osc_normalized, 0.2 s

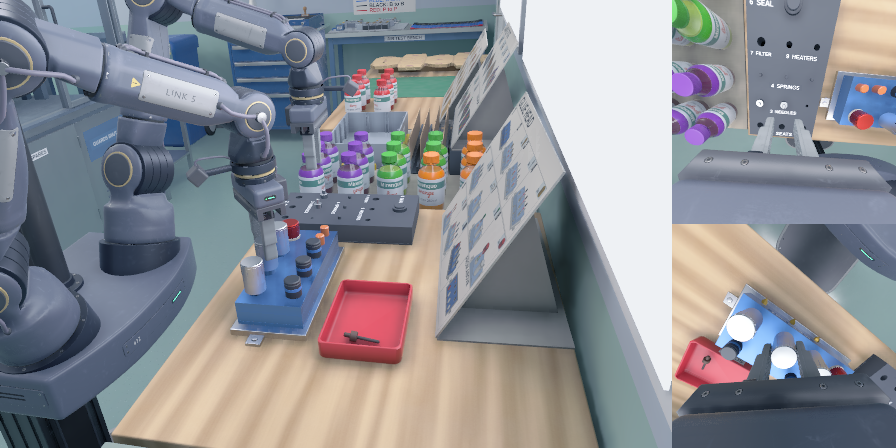R 400 7 60, 0 0 -100, -66 75 0, 33. L 408 294 107, 0 0 -100, 1 -100 0, 28. Base. Camera 720 -724 475, -23 87 -44, 97 23 -7

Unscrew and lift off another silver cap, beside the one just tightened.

[0.000, 0.000, 0.008, 0.013, -0.001, 0.664, 1.00, 0.000, 0.000, 0.000, 0.000, 0.000, 0.000, 0.49, 0.000, 0.000, 0.000]
